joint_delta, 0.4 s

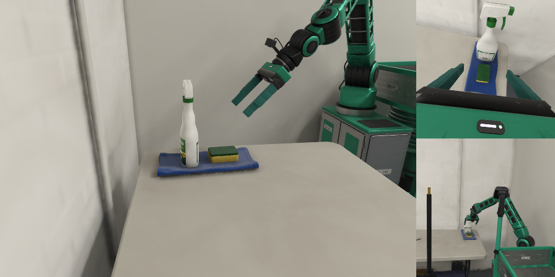R joints -41 30 4 97 30 12 22, 917 339 932, 71 5 -71, 7 -100 0, 128. Camera 1121 1230 1169, -10 -93 -36, -99 11 0

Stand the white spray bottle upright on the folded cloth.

R498495501497502516496500
